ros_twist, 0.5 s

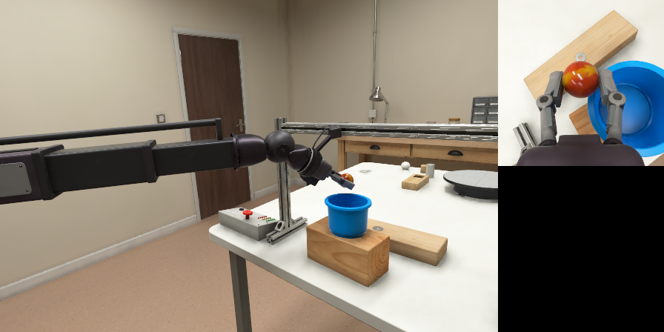R 259 -943 192, 22 -82 -53, -97 -18 -13, 34. Camera -421 -752 407, 97 6 -23, 4 -100 -8

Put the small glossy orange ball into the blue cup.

twist: {linear: {x: -0.096, y: 0.006, z: -0.082}, angular: {x: 0.51, y: 0.26, z: -0.02}}
gripper: {position: 0.024}
